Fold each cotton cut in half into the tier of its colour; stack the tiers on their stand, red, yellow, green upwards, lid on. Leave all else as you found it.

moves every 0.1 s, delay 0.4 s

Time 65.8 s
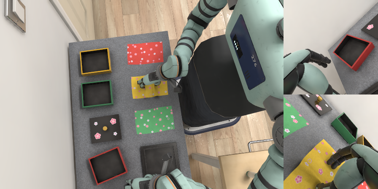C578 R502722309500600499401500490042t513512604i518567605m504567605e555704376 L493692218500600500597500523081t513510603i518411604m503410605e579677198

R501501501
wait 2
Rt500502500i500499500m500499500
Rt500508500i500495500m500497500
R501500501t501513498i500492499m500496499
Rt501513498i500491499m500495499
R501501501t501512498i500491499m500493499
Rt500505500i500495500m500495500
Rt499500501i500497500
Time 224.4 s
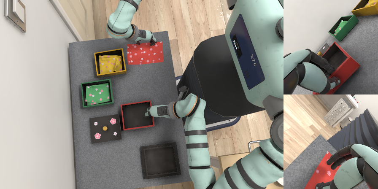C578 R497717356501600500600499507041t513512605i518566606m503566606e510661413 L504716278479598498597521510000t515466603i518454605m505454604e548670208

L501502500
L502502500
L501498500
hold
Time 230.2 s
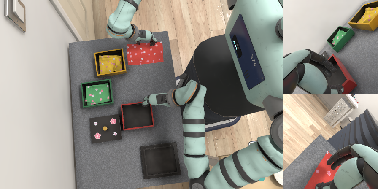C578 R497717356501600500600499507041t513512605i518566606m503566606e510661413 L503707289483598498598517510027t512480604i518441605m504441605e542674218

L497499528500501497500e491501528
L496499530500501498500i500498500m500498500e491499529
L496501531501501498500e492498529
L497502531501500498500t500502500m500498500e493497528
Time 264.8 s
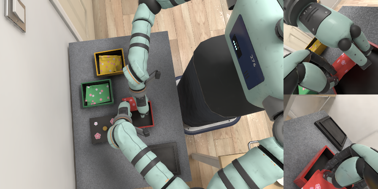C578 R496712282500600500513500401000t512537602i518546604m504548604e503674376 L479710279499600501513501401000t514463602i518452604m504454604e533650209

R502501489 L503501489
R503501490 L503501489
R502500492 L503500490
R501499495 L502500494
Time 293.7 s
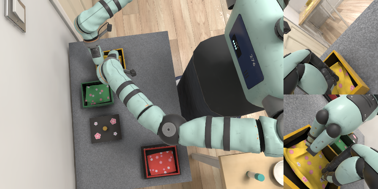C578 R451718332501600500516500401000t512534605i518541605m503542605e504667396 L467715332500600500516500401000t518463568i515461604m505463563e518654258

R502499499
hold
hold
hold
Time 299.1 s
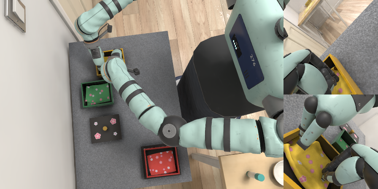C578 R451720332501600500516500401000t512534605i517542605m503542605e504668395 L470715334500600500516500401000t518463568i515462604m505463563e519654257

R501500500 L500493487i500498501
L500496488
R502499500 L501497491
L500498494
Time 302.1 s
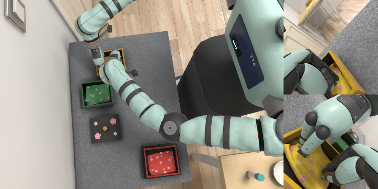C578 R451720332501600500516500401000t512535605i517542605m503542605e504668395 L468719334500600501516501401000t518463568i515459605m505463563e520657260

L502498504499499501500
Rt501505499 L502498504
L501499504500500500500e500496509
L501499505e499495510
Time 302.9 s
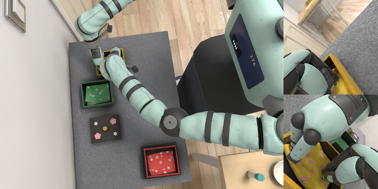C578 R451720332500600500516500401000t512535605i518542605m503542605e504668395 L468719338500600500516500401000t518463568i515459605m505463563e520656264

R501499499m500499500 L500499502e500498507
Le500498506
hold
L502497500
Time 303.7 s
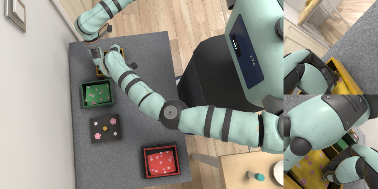C578 R451720332501600500516500401000t512535605i518542605m503542605e504668395 L468719341500600500516500401000t518463568i515459605m505463563e519653269

L501500498
L502500498e500498503
L502500499e499497503
L501500499e500499503
L502500499e501501503
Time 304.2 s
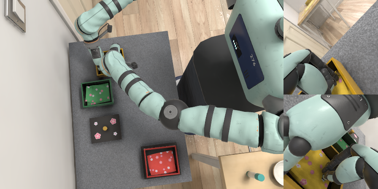C578 R451720332500600500516500401000t512535605i518542605m503542605e504668395 L468719341500600500516500401000t518463568i515459605m505463563e519653269

hold
hold
Li499500500
R501500500
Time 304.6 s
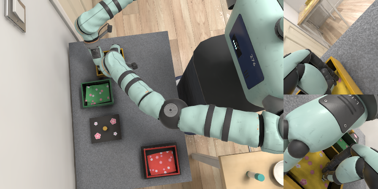C578 R451720332500600500516500401000t512535605i518542605m503541605e504668396 L468720341500600500516500401000t518463568i515459605m505463563e519652269

hold
L501497499
R501499499 L501495499i500501500
L501491499
L500487498
L500487495i500499500
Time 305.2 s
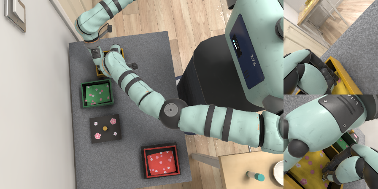C578 R451720332500600500516500401000t512536605i518542605m503541605e504668395 L468720341500600500516500401000t518463568i514460605m505463563e519652270

L500490491i500499500
L500493487
L501494482
L501496480
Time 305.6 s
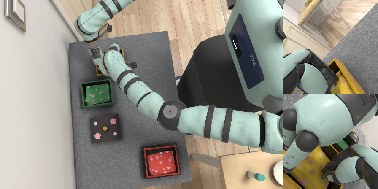C578 R451720332501600500516500401000t512536605i518542605m503541605e504667395 L467716340500600500516500401000t518463568i515461604m505463563e518650268

L500497481
L500498483
L500500486
L500501490
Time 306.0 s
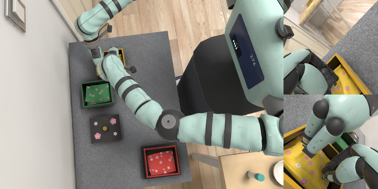C578 R451720332501600500516500401000t512536605i518542605m503541605e504667395 L467714334499600500516500401000t518463568i515460604m505463563e517648261

L501500493
hold
hold
hold
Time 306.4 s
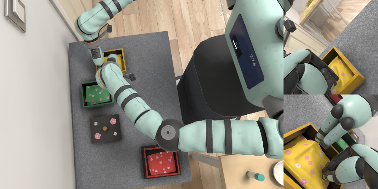C578 R451720332501600500516500401000t512536605i518542605m503541605e504668395 L466714328500600500516500401000t518463568i515460604m505463563e516648254

L501499499
hold
L501500500
L500501500
L500501500
L500502500
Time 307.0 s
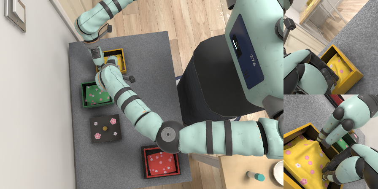C578 R451720332501600500516500401000t512536605i518542605m503541605e504668395 L466715326500600500516500401000t518463568i515460604m505463563e517649253

L500502500500501500500
L500502500
L501503500
L502503500
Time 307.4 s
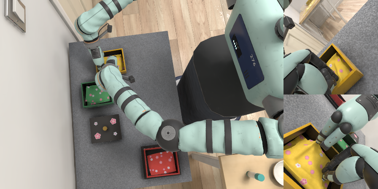C578 R451720332501600500516500401000t512536605i518542605m503541605e504668395 L466716327500600500516500401000t518463568i515460604m505463563e517650255

L503503499
L504501499
L504500500
L505500500
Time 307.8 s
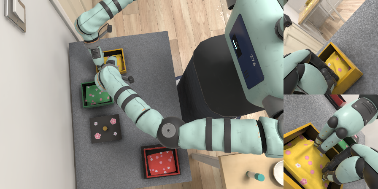C578 R451720332501600500516500401000t512536605i518542605m503541605e504668395 L465718327500600500515500401000t518463568i515460604m505463563e517651256

L506499500
L506498500
L506499500
L506499500e499498499
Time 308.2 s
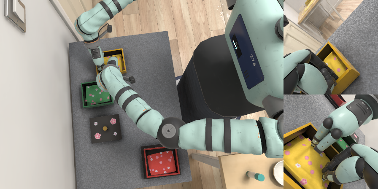C578 R451720332501600500516500401000t512536605i518542605m503541605e504668395 L466719327500600500515500401000t518463568i515460604m505463563e518652256

L505498500e499497499
L500498499e502504503
Le502506504
hold
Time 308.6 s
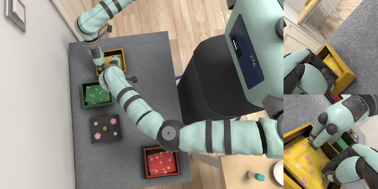C578 R451720332501600500516500401000t512536605i518542605m503541605e504668395 L468719327500600500515500401000t518463567i515460604m505463563e518652254

hold
hold
hold
L501499500
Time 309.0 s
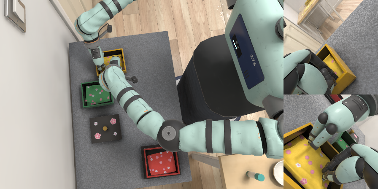C578 R451720332501600500516500401000t512536605i518542605m503541605e504667395 L468719327500600500515500401000t518463568i515460604m505463563e518652254

L501500500
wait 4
L502499499
L503499499
L503499500t500499500
L504499500
L504499500
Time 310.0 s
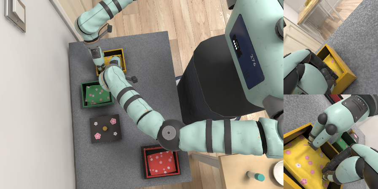C578 R451720332500600500516500401000t512536605i518542605m503541605e504668395 L468719328500600500515500401000t518463567i515460604m505463563e518652254

L504498499
L504499499
L503499500
L504498500
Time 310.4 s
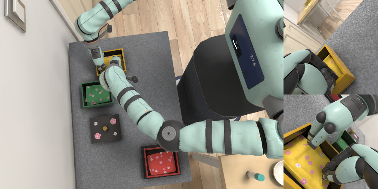C578 R451720332501600500516500401000t512536605i518542605m503541605e504667395 L469719328500600500515500401000t518463567i515460604m505463563e518652254

Lt500501501
L503499499
Lt500501500
hold
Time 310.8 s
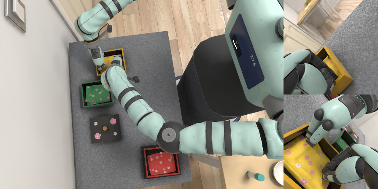C578 R451720332501600500516500401000t512536605i518542605m503541605e504667395 L470720328500600500515500401000t518462567i515460604m505463563e518652253

hold
L502497500
L502496500
L500494500501499500500
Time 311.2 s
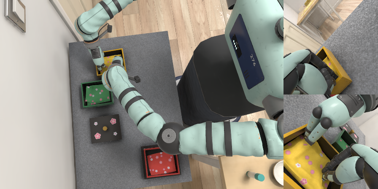C578 R451720332501600500516500401000t512536605i518542605m503541605e504667395 L471719328500600500515500401000t518463567i515460604m505463563e518651252

L499492501
L498494502
L497497503
L495499503
L495500501
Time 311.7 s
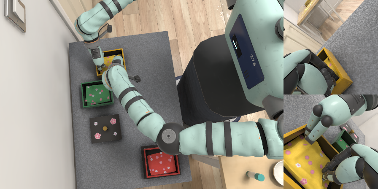C578 R451720332501600500516500401000t512536605i518542605m503541605e504667395 L471718328500600501516501401000t518463567i515460604m505463563e517650252

L497502500
L499504500
L501503500
hold
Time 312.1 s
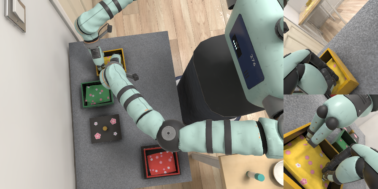C578 R451720332501600500516500401000t512536605i518542605m503541605e504667395 L469717329500600501516501401000t518463567i515460604m505463563e517651255

L502499499
hold
hold
hold
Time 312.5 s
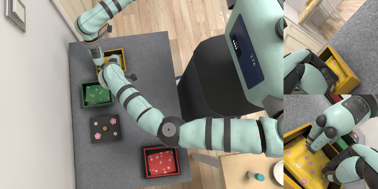C578 R451720332501600500516500401000t512536605i518542605m503541605e504667395 L468719330501600501516501401000t518463567i515460604m505463563e518652257

L501500500
hold
L502500499
hold
hold
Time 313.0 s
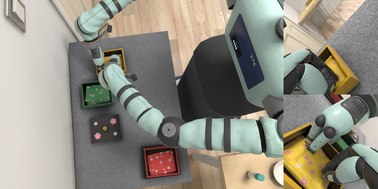C578 R451720332501600500516500401000t512536605i518542605m503541605e504667395 L468720330500600501516501401000t518463567i515460604m505463563e518653257

hold
L502499500i500501500
L503499500
L504499499
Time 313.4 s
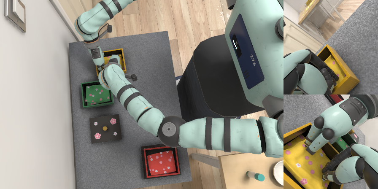C578 R451720332500600500516500401000t512536605i518542605m503541605e504667395 L468720330500600501516501401000t518463567i515460604m505463563e518653257

L504499499
L504499499
Li500499500
L503499499
L504499499
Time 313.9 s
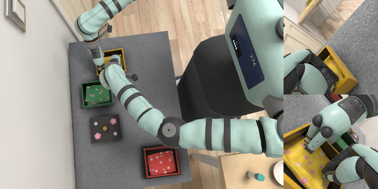C578 R451720332501600500516500401000t512536605i518542605m503541605e504667395 L468720330500600501516501401000t518463567i515461604m505463563e518653256

L504499499
L504499500
hold
hold
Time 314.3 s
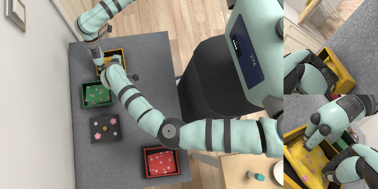C578 R451720332501600500516500401000t512536605i518542605m503541605e504667395 L469720330500600501516501401000t518463567i515461604m505463563e518653256

R501500500
Li500501499
R501499500 L501498499
Li500502499
L501496499i500500501
L501494499i500499501
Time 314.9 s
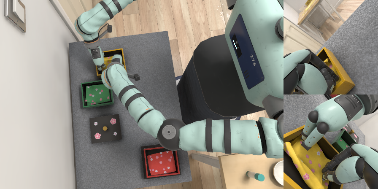C578 R451720332500600500516500401000t512536605i518542605m503541605e504668395 L470720330500600501516501401000t518463567i515460604m505463563e518653255

L501493499i500498501
L501494499
L501495500i500499500
L500495502
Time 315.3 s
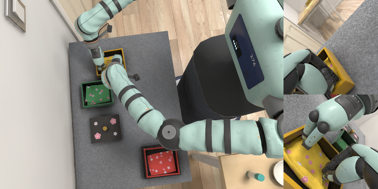C578 R451720332501600500516500401000t512536605i518542605m503541605e504668395 L470720330500600501516501401000t518463567i515461604m505463563e518652255

L499496503
L499498503i499496501
hold
L500498500
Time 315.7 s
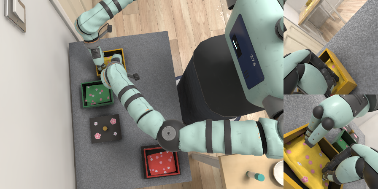C578 R451720332501600500516500401000t512536605i518542605m503541605e504668395 L470718330500600501516501401000t518463568i515462604m505463563e517651254

Li500499501
hold
hold
Li500499500
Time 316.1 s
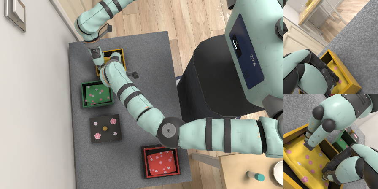C578 R451720332501600500516500401000t512536605i518542605m503541605e504668395 L469718331500600501516501401000t518463568i515462604m505463563e517651256

L502499500
L502500501
L501500502500501501500
L501500503
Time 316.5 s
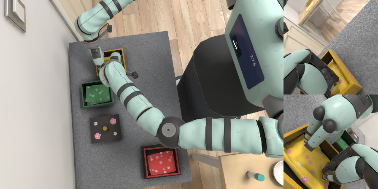C578 R451720332501600500516500401000t512536605i518542605m503541605e504667395 L469717331500600501516501401000t518463568i515461604m505463563e517651256

L501500504499500500500
L500500504
L500499504
L501499505
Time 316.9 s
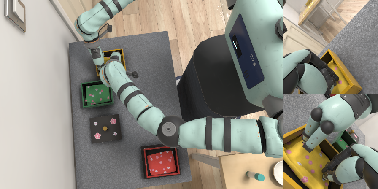C578 R451720332501600500516500401000t512536605i518542605m503541605e504668395 L469718332500600501516501401000t518463568i515460604m505463563e518652257

L501499505
L501499505
L501499505
L501499504
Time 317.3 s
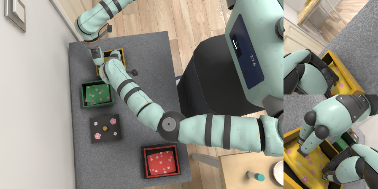C578 R451720332501600500516500401000t512536605i518542605m503541605e504667395 L468719334500600500516500401000t518463568i515460604m505463563e518652261

L501498504
L501498505
L500499505
L501499505e501498510
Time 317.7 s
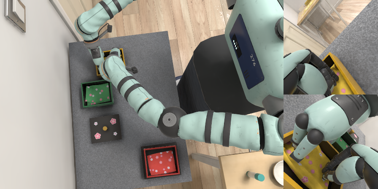C578 R451720332501600500516500401000t512536605i518542605m503541605e504667395 L468719337500600500516500401000t518463568i515460604m505463563e519653265

L501498504e500496509
L500498503e501498510
L500499502
L501500501
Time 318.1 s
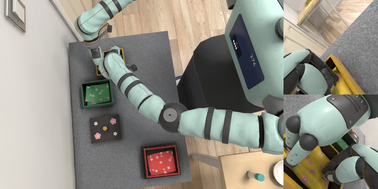C578 R451720332501600500516500401000t512536605i518542605m503541605e504667395 L468719339500600500515500401000t518463568i515460604m505463563e519653268

L502500500
hold
L502499499
hold
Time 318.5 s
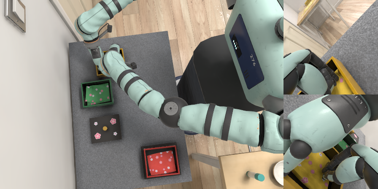C578 R451720332501600500516500401000t512536605i518542605m503541605e504668395 L467719341500600500516500401000t518463568i515460604m505463563e519651271

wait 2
R502498499 L502497499
R502496499 L502494499
R501492499 L502490498
R501488499 L503488498
R502487500500501501500 L503487497
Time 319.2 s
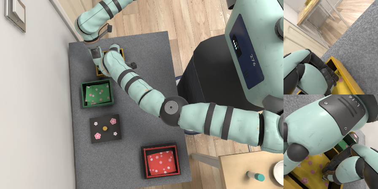C578 R451720332501600500516500401000t512536605i518542605m503541605e504668395 L467720341500600500516500401000t518463568i515460604m505463563e520652271

R502486501 L502486495501500500500
R500486504t501503499i499497500 L502487491
R499487507 L503488487
R499488509 L503490486500500500500
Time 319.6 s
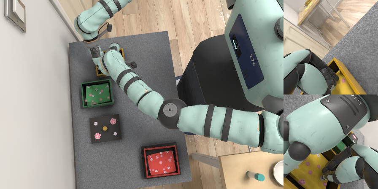C578 R451717332501600500516500401000t512536605i518542605m503541605e504667396 L468717341500600500516500401000t518463568i515460604m505463563e518650269

R498490511 L502491485
R498492512t501501499i500499499m500501499 L502493484
R499495513t501500500i500501500m500502500 L503494484e499495486
R499497514t501494500i500506500m500508501 L503495484e499495486
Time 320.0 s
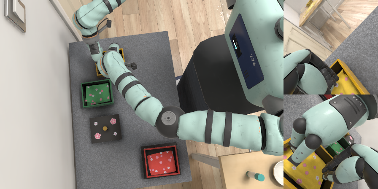C578 R451712334500600500515500401000t512536605i518543606m503541605e504664399 L468712338500600501516501401000t518463568i515460604m505463563e516647262

R500497514t501497500i500503500m500504501 L503495484
R503498511t501494500i500506500m500507500 L502496485
R507498508t500498500i500502500m500502500 L498497487
R510499506t500495500i500505500m500505500 L494498490
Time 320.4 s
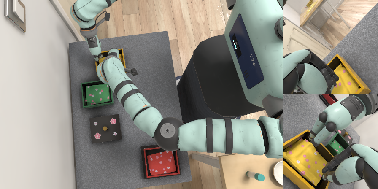C578 R450709339500600500515500401000t512535604i518543605m503542605e504662402 L468710331499600501516501401000t518463568i515460604m505463563e515644254

R512500505t500498500i500502500m500502500 L491498492
R513500503t500496500i500503500m500503500 L491499494
R513500502t500498500i500502500 L491499496
R509499501t500498500i500502500 L494499497
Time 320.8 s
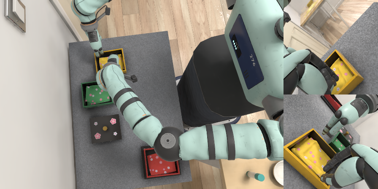C578 R451709345500600500515500401006t513530605i518549605m503549605e507662407 L467709324500600501516501401000t518463568i515460604m505463563e515643248

R506499500 L496499498
hold
R502498499 L501498499
hold
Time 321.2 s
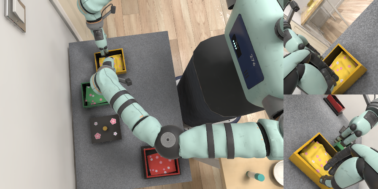C578 R456710346499600500515500401012t512527605i518551605m503552605e509662411 L463709322500600501516501401000t518463568i515460604m505463563e515645250

hold
L502498496
L502499493
L502499492
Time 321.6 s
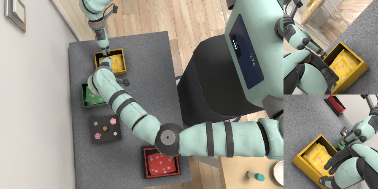C578 R457710347500600500515500401014t512526605i518553605m503552605e510662411 L462709322500600501516501401000t518463568i515460604m505463563e516645251

L503498492
hold
L502498498
hold
